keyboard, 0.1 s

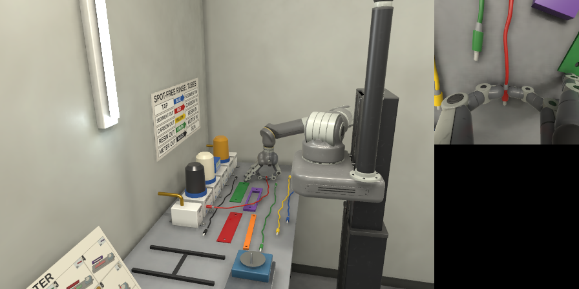R 251 765 1745, -5 100 6, -100 -5 7, 5, tips 0 -17 157, 30 115 165, 0 11 159, -30 114 166. Base. Camera 1570, -1 30 95, 100 3 0

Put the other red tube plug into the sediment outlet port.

> r6 x5 index 0 -2 1 ring 0 -2 1
